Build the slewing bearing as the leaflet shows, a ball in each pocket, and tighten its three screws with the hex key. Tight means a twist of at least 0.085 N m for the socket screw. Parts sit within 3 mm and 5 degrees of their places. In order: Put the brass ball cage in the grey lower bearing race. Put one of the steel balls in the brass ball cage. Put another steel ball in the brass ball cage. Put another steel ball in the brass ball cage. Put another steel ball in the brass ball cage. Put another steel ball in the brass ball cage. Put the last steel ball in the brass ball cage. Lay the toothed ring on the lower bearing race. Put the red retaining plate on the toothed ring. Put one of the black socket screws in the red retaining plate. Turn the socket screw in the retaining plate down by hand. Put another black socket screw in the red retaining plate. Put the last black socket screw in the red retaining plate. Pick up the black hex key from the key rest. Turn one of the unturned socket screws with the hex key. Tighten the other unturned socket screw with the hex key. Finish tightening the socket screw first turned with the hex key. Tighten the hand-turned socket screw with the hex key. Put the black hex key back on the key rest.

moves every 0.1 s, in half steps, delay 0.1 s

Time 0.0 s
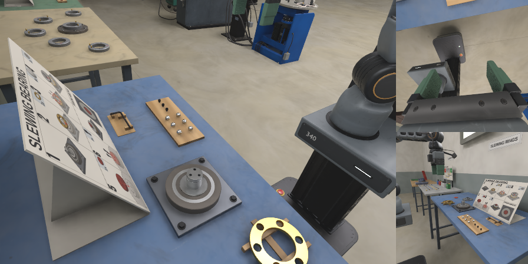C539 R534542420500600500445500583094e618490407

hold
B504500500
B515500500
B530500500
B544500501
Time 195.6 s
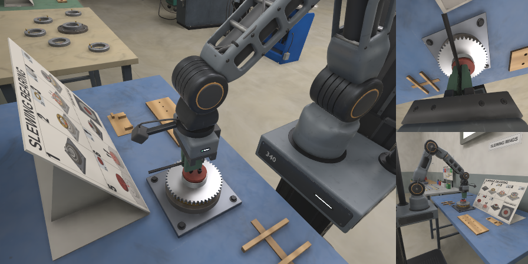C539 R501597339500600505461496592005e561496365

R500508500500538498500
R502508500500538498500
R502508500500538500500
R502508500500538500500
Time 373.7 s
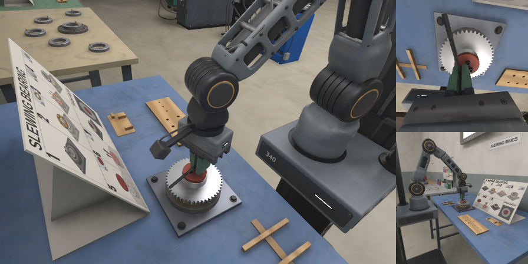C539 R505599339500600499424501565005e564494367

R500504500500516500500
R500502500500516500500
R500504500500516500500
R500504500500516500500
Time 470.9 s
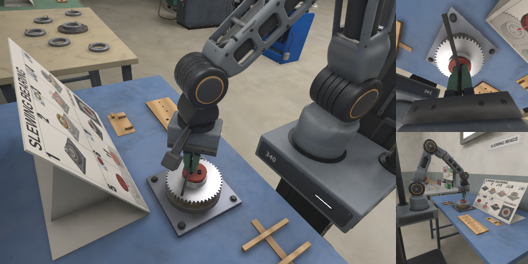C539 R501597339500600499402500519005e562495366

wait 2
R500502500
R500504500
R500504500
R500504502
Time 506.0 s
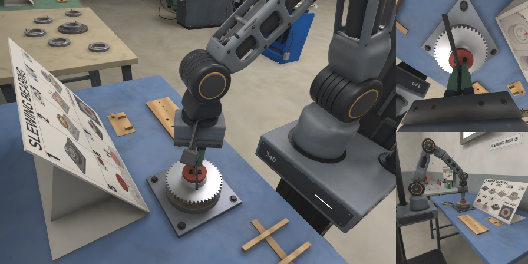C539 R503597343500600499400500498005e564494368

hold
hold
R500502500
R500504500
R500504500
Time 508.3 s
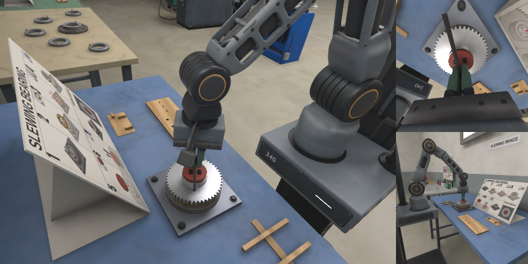C539 R503598343500600499400501504005e563494368

R498502500500512500500
R500500500500512500500
R500500500500512500500
R500500500500512500500
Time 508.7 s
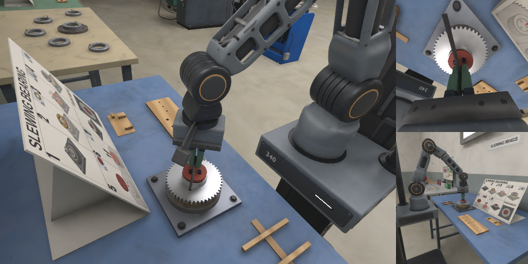C539 R503598343500600499401500513005e564494368

R500502500500512500500
R498502500500512500500
R500502500500512500500
R500502500500512500500
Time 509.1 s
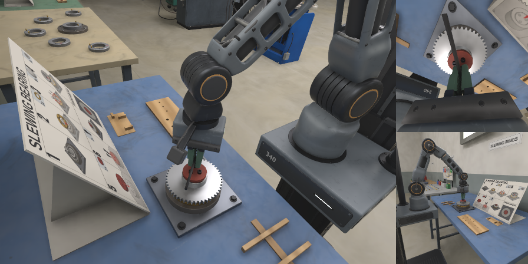C539 R503598343500600499402500521005e564494368

R500500500500512500500
R500500500500512500500
R500500500500512500500
R500502500500512500500
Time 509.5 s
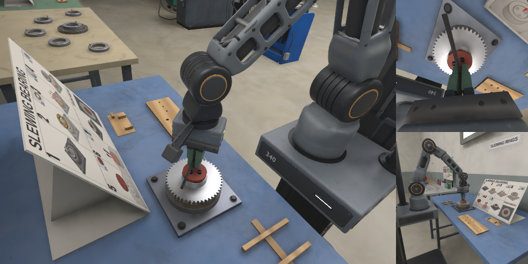C539 R503598343500600499405500530005e564494368

R500502500500512500500
R500502500500512500500
R500500500500512500500
R500500500500512500500
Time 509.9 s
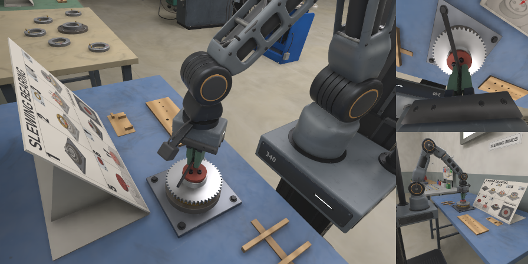C539 R503598343499600499408500538005e564494368

R500502500500512500500
R500500500500512500500
R500500500500512500500
R500502500500512500500
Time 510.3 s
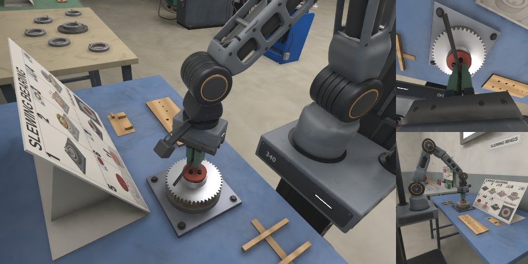C539 R503598343499600499411500546005e564494368

R500500500500512500500
R500500500500512500500
R500502500500512500500
R500500500500512500500
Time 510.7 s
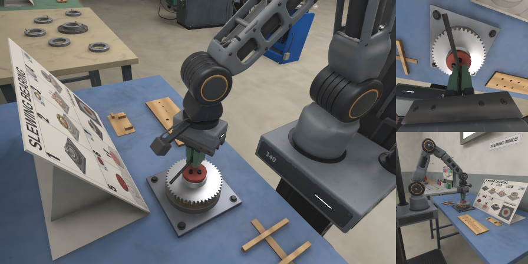C539 R503598343499600499416500554005e564494368

R500500500500512500500
R500502500500512500500
R500500500500512500500
R500500500500512500500
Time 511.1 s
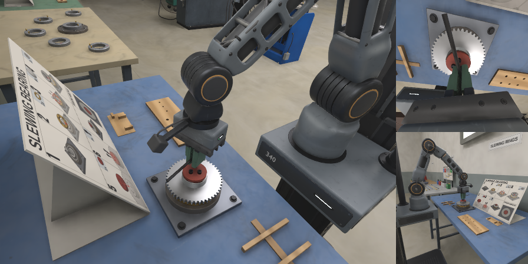C539 R503598343499600499421499561005e564494368

R500502500500512500500
R500500500500512500500
R500500500500512500500
R500502500500512500500
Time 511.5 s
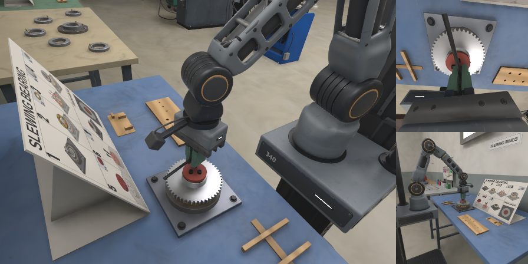C539 R503598343499600500426499568005e564494368

R500500500500512500500
R500500500500512500500
R500502500500512500500
R500500500500512500500
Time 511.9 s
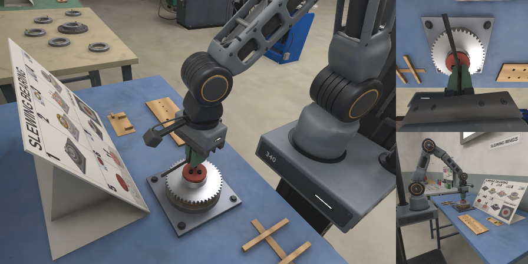C539 R503598343499600500433499574005e564494368

R500500500500512500500
R500502500500512500500
R500500500498512500500
R500500500500512500500
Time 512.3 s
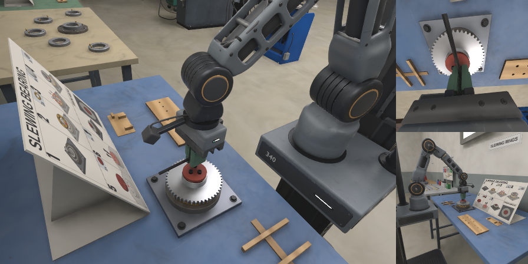C539 R503598343499600500439499580005e564494368

R500502500500512500500
R500502500500512500500
R500502500500512500500
R500500500500510500500
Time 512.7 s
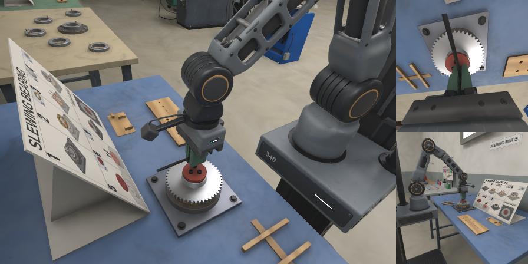C539 R503598343499600500447500585005e564494368

R500500500500510500500
R500500500500512500500
R500502500500512500500
R500502500500512500500
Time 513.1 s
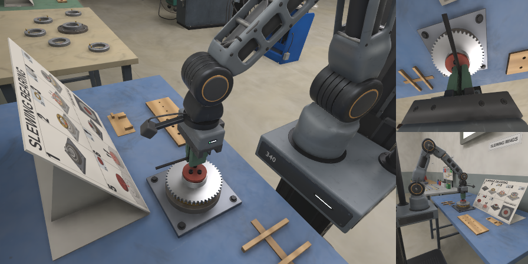C539 R503598343498600500454499589005e564494368

R500502500500512500500
R500502500500512500500
R500500500500512500500
R500500500500512500500
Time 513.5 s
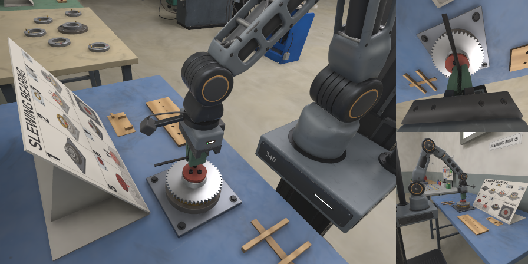C539 R503598343498600500462499592005e564494368

R500500500500512500500
R500500500500512500500
R500502500500512500500
R500502500500512500500
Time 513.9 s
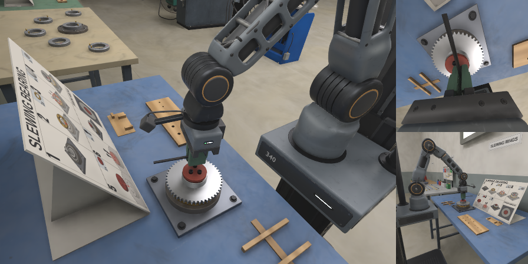C539 R503598343498600500470499595005e564494368

R500502500500512500500
R498502500500512498500
R500500500500512500500
R500500500498512500500
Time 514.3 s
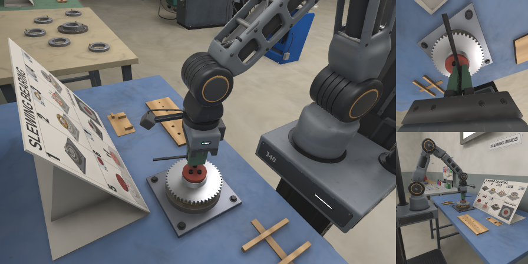C539 R503598343499600500478499598005e564494368

R500500500498512500500
R500502500500512500500
R500502500500512500500
R500502500500512500500
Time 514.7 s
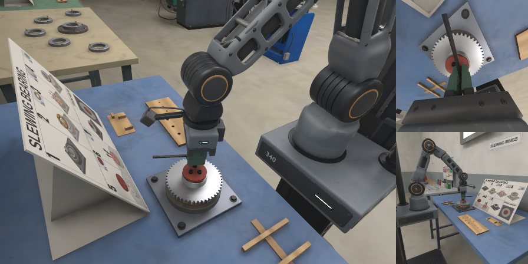C539 R503598343499600500487500599005e564494368

R500500500500512500500
R500500500500512500500
R500500500500512500500
R500502500500512500500
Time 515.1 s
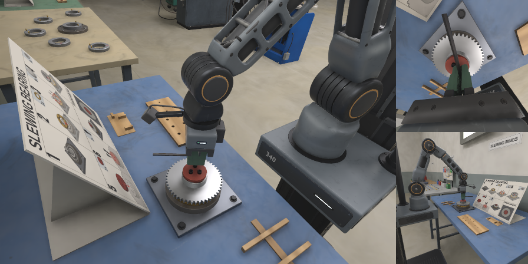C539 R503598343499600500496500600005e564494368

R500502500500512500500
R500502500500512500500
R500502500500508500500
R500502500500504500500
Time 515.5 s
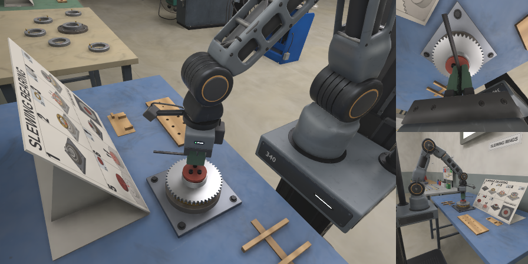C539 R503598343499600500505500600005e564494368

hold
hold
hold
hold
R500504500
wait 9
R500506500
hold
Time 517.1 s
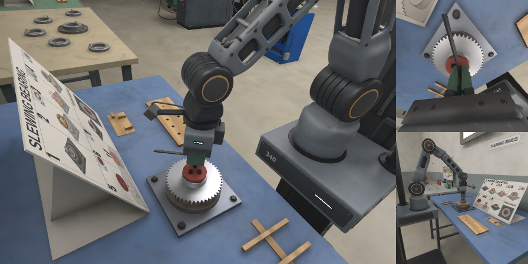C539 R503598343498600500507500600005e564494368

R500508500
hold
R500508500500508500500
R500508500500522500500
R500506500500534500500
R500508500500538498500
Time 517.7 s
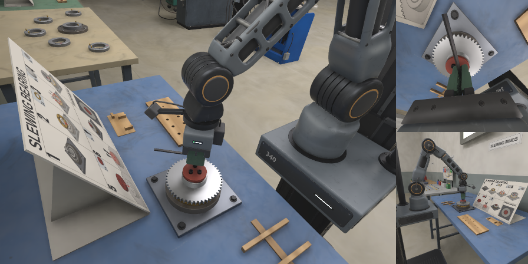C539 R503598343498600500514500599005e564494368

R500508502500538500500
R500508502500538500500
R500506502500538500500
R500508500500540498500
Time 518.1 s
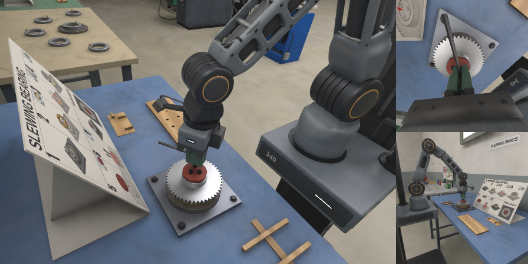C539 R503598343498600500540501592005e564494368

R502508500500540500500
R502508500500538500500
R502506500500538500500
R500508500500538498500
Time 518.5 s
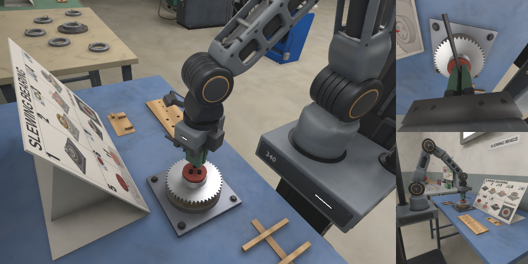C539 R503598343498600500564501577005e564494368

R500508502500538498500
R500508502500538500500
R500508502500538500500
R502508500500540500500
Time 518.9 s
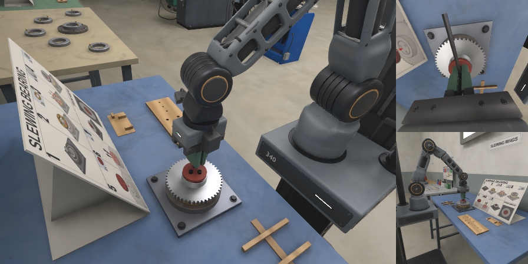C539 R503598343499600501583501556005e564494368

R502508500500540500500
R502508500500538500500
R500508500500538498500
R500508500500538498500
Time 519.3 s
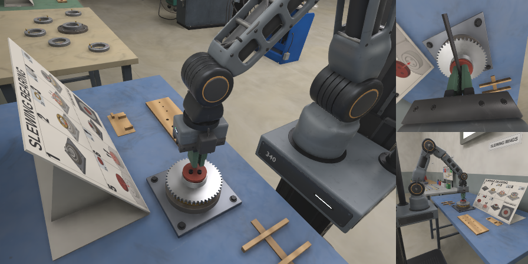C539 R503598343499600501595501531005e564494368

R502508500500538500500
R502506500500540500500
R500508500500540498500
R500508500500538498500
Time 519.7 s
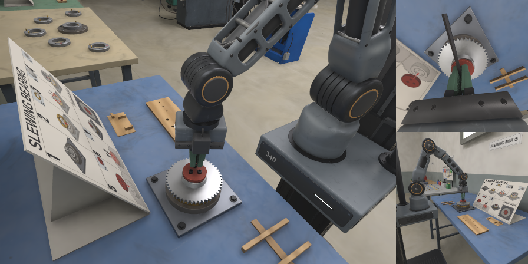C539 R503598343499600501600501504005e564494368

R502508500500538500500
R500508500500538500500
R502508502500538500500
R502508502500538500500
